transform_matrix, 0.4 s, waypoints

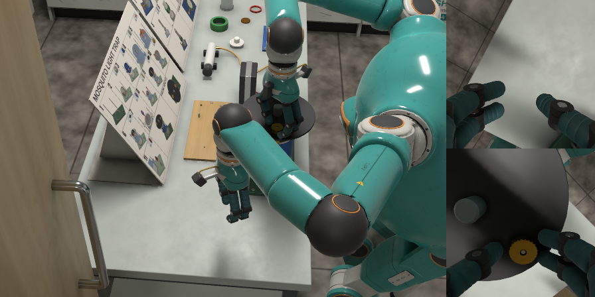R 313 138 215, 0 0 -100, -86 51 0, 33, tips 0 -26 145, 12 25 147, -12 24 147. L 352 349 151, 0 0 -100, 68 -74 0, 30, tips 0 24 145, 12 -23 146, -12 -23 146. Base. Camera 102 1163 1140, 23 -68 -69, -95 -32 1
right matrix: -0.513 -0.859 -0.001 0.313 -0.859 0.513 0.004 0.138 -0.003 0.003 -1.000 0.215; gripper: 0.033; thumb: 0.000 -0.026 0.145; index: 0.012 0.025 0.147; middle: -0.012 0.024 0.147
left matrix: 0.737 0.675 -0.001 0.352 0.675 -0.737 0.003 0.349 0.001 -0.003 -1.000 0.151; gripper: 0.030; thumb: 0.000 0.024 0.145; index: 0.012 -0.023 0.146; middle: -0.012 -0.023 0.146
base: 0.000 0.000 0.000

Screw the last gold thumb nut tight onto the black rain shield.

right matrix: 0.386 -0.922 0.002 0.313 -0.922 -0.386 0.004 0.140 -0.003 -0.003 -1.000 0.215; gripper: 0.034; index: 0.012 0.024 0.147
left matrix: 0.738 0.674 -0.001 0.352 0.674 -0.738 0.000 0.348 -0.001 -0.001 -1.000 0.152; gripper: 0.029
